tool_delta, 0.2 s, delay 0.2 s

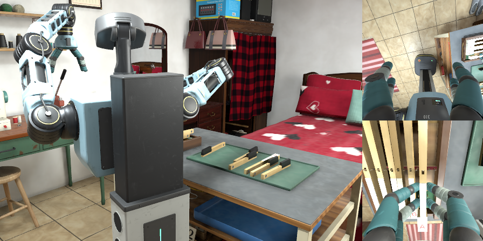R -55 428 1528, -1 100 -1, 72 0 -70, 7, tips 19 -11 130, 19 12 131, -19 12 131, -19 -11 131. L -463 91 1314, 0 100 0, 83 0 56, 112, tips 19 66 131, 19 -66 131, -19 -66 131, -19 66 131. Base. Camera 520, 0 23 97, 100 0 0

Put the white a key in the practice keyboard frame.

R498501503500501500493t500512494i500481490m500482491r500518491 L500500500500500500500 B500500500
